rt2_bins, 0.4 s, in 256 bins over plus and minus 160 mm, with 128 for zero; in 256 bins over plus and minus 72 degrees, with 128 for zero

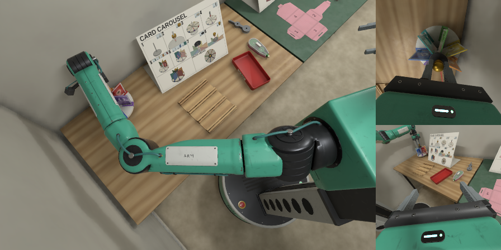R 400 -343 1037, 35 87 -35, 92 -39 -5, 110. L 562 723 927, 0 0 -100, 96 27 0, 27. Base. Camera 44 525 1767, 31 -10 -95, -32 -95 0

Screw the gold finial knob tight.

0 128 128 128 128 128 128 0 129 128 129 128 128 128 153 128 128 128
